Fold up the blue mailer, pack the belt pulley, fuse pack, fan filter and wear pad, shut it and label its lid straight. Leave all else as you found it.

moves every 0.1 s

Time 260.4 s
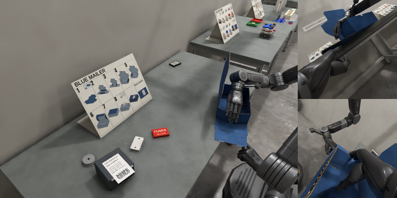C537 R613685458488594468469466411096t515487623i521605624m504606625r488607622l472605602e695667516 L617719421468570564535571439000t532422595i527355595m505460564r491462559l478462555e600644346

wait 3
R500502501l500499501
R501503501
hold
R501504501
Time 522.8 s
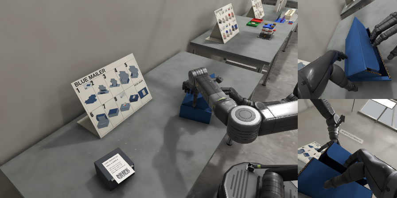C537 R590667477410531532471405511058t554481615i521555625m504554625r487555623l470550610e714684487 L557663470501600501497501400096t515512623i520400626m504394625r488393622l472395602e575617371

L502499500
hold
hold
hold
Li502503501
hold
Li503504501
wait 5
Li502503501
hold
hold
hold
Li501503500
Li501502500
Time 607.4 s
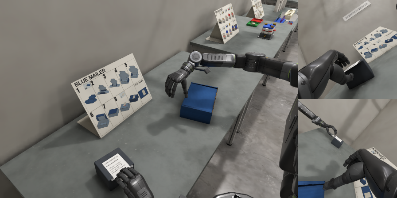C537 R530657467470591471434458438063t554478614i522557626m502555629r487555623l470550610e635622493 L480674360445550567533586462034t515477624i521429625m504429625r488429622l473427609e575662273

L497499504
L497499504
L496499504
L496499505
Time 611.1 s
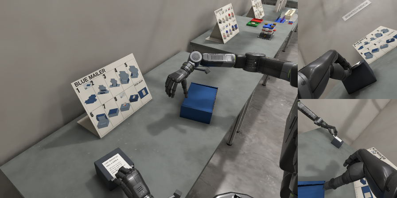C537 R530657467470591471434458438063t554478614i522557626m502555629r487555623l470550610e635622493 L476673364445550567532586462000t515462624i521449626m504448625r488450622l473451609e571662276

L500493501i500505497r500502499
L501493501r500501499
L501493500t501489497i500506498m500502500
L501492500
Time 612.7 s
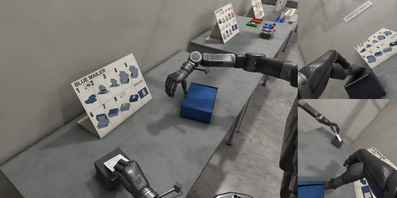C537 R530657467470591471434458438063t554478614i522557626m502555629r487555623l470550610e635622493 L476663365445550566533586461000t515460624i522450626m504448626r488450621l473451609e568657273

L502493499
L503493499
L503493498
L502493498
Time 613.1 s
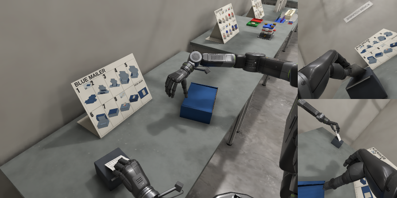C537 R530657467470591471434458438063t554478614i522557626m502555629r487555623l470550610e635622493 L476661364445550566533586461000t515460624i522450626m504448626r488450621l473451609e568656271

L502493498
L502493498
L503493498
L503493498
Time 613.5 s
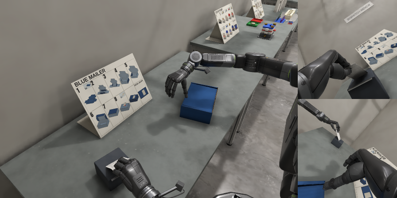C537 R530657467470591471434458438063t554478614i522557626m502555629r487555623l470550610e635622493 L477658363445550566533586461000t515460624i522450626m504448626r488450621l473451609e568655270

L503493498
L503493498
L503493498
L503494498
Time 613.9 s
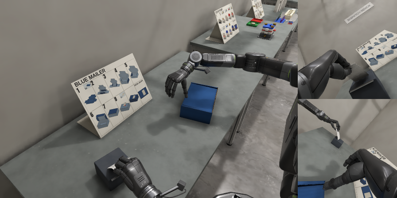C537 R530657467470591471434458438063t554478614i522557626m502555629r487555623l470550610e635622493 L478656362445550566533586461000t515460624i522450626m504448626r488450621l473451609e568653268

L502495498
hold
hold
hold
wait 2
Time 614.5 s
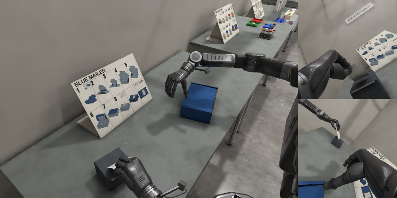C537 R530657467470591471434458438063t554478614i522557626m502555629r487555623l470550610e635622493 L478655362445550566533586461000t515460624i522450626m504448626r488450621l473451609e568653268

Le503506504
hold
L502498500
L506494502501499500500
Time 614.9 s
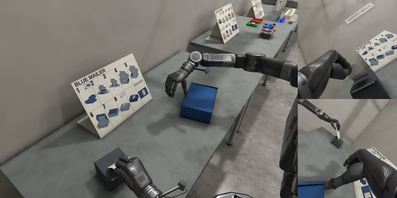C537 R530657467470591471434458438063t554478614i522557626m502555629r487555623l470550610e635622493 L478655362445550566533586462000t515460624i522450626m504448626r488450621l473451609e569654269

L511490504501498500500
L517486509501498501500
L521485513500497501500
L521489519501496501500
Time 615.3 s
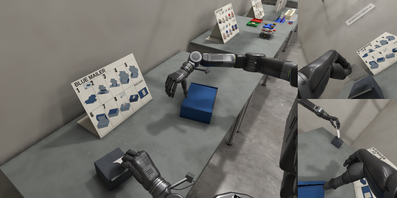C537 R530657467470591471434458438063t554478614i522557626m502555629r487555623l470550610e635622493 L483651365443549565533587463000t515460624i522450626m504448626r488450621l473451609e572655268

L520494523501496501500
L519497527501496501500
L519498528501496501500e504518519
L520498529501496501500e504519522
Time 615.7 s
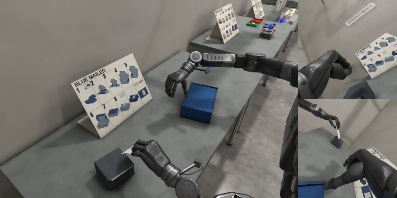C537 R530657467470591471434458438063t554478614i522557626m502555629r487555623l470550610e635622493 L492649376438548562535588467000t515460624i522450626m504448626r488450621l473451609e574663275

L521498530501496501500
L521499531501496501500
L521499531501496501500
L520499530501496500500
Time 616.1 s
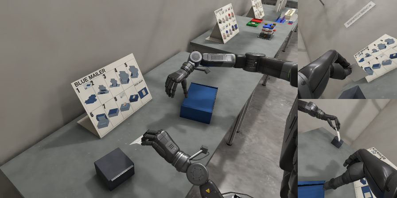C537 R530657468470591471434458438063t554478614i522557626m502555629r487555623l470550610e635622493 L500649388434546559535589470000t515460624i522450626m504448626r488450621l473451609e577672287

L520499530501496500500
L520499530501496501500
L520499529501496501500
L519500529501496501500e519515538
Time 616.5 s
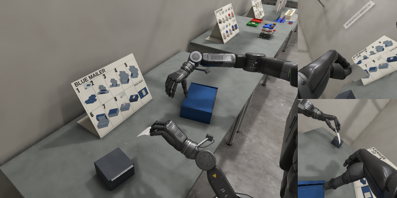C537 R530657468470591471434458438063t554478614i522557626m502555629r487555623l470550610e635622493 L507649400430545555537589474000t515460624i522450626m504448626r488450621l473451609e584680302

L519500529501496501500e516512535
L519500529502496501500e510508531
L518500528502496500500e505504526
L518501529501496500500e500502523
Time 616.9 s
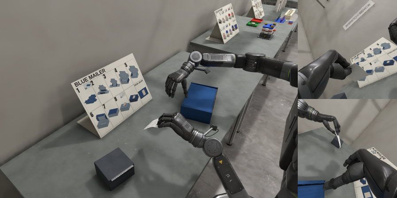C537 R530657468470591471434458438063t554478614i522557626m502555629r487555623l470550610e635622493 L515649412426543552537590478000t515460624i522450626m504449626r488450621l473451609e589684315

L518500529501497501500e495501522
L518501529501497501500e491500521
L518501529501496501500e488499522
L518500528501496501500i499505498m501504497e486497523
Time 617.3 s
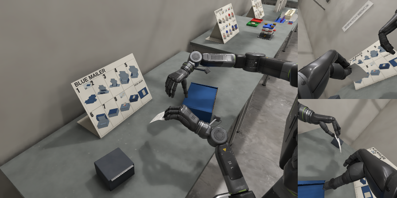C537 R530657468470591471434458438063t554478614i522557626m502555629r487555623l470550610e635622493 L522650424423542548537591481000t515460624i522450626m504449625r488450621l473451609e586684324

L519501528501496500500e484496523
L515501523501497500500e484495520
L511500518501497500500e485495516
L506500509e490497510
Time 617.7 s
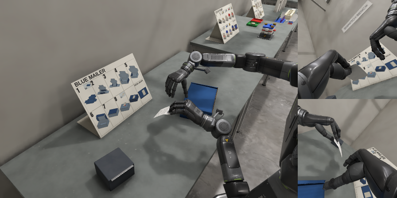C537 R530657468470591471434458438063t554478614i522557626m502555629r487555623l470550610e635622493 L527650433421541545537591484000t515461624i521451625m505449625r488450621l473451609e580682332

hold
hold
hold
hold
hold
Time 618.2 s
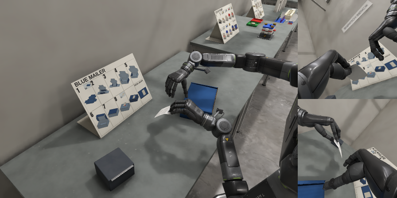C537 R530657468470591471434458438063t554478614i522557626m502555629r487555623l470550610e635622493 L528651433421541545538591484000t515461624i521451625m505449625r488450621l473451609e579682333

Lt502489496
L500499498
L499499497
hold
L500499498
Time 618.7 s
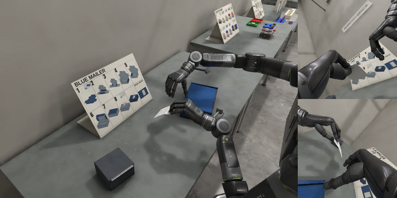C537 R530657468470591471434458438063t554478614i522557626m502555629r487555623l470550610e635622493 L527651433421541545538591484000t515461624i521451625m505449625r488450621l473451609e579682333

hold
hold
B500498500
B499493502
B497484504
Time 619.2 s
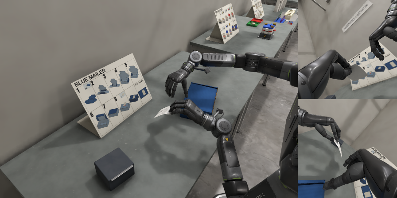C537 R531657468470591471434458438063t554478614i522557626m502555629r487555623l470550610e636622494 L528651433421541545538591484000t515461624i521451625m505449625r488450621l473451609e580682334

B495475507
B494466508
B493458510
B492452512
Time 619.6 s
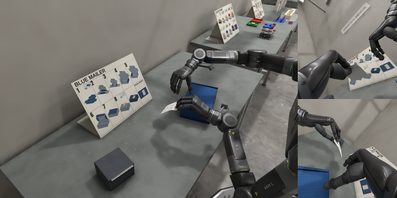C537 R539657477471591470435458436063t554478614i522557626m502555629r487555623l470550610e642622504 L537651442419541543538591485000t515461624i521451625m505449625r488450621l473451609e590682342

Li499503499m499503499 B491446514
B490441515
B490437516
B489434516
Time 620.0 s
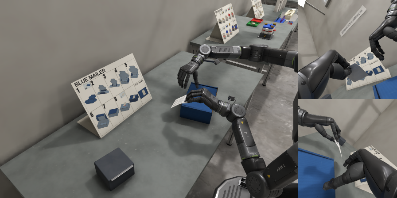C537 R551657491472591469438458433063t554478614i522557626m502555629r487555623l470550610e653622522 L551651456418541539539591487000t515460624i521450626m504449625r488450621l473451609e607682358

B489434516
B489434516
B490435516
B490438516
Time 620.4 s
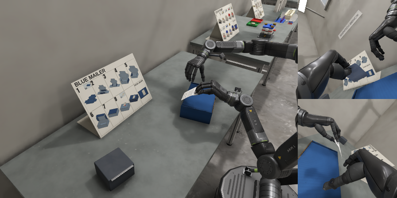C537 R564657508474591467442458431063t554478614i522557626m502555629r487555623l470550610e664622543 L565651473416541535539591488000t515460624i521450626m503449625r488450621l473451609e626682377

B490443515
B491449513
B492454511
B494462509
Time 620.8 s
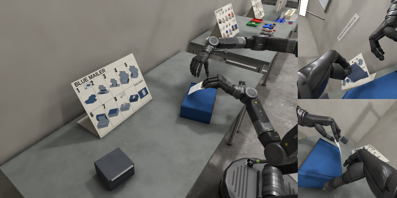C537 R573657521475591466444458429063t554478614i522557626m502555629r487555623l470550610e672622560 L576651486415541532540591490000t515460624i521450626m503449625r488450621l473451609e641682393

B495469508
B496479506
B497487503
hold
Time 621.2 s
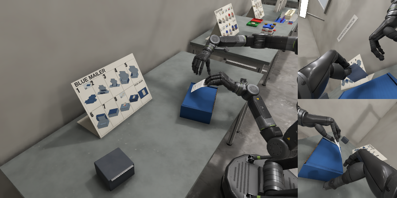C537 R577657526475591466445458428063t554478614i522557626m502555629r487555623l470550610e675622568 L580651491414541531540591490000t515460624i521450626m503449625r488450621l473451609e647682400

hold
hold
hold
hold
